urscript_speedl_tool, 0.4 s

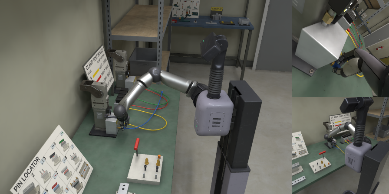R -129 995 1430, -4 100 0, 28 1 96, 10, tips 11 25 105, 20 46 105, 5 47 105, -8 36 47. Base. Camera 1893, 0 48 88, 100 -1 0

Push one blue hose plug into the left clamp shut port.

speedl(in_tool([0.017, -0.003, -0.002, 0.00, 0.00, 0.00]), a=5)
rq_move(254)
set_thumb([0.004, 0.002, 0.000])
set_index([0.000, 0.000, 0.000])
set_middle([0.001, -0.003, -0.003])
set_ring([0.000, 0.000, 0.000])
set_base([0.000, 0.000, 0.000])
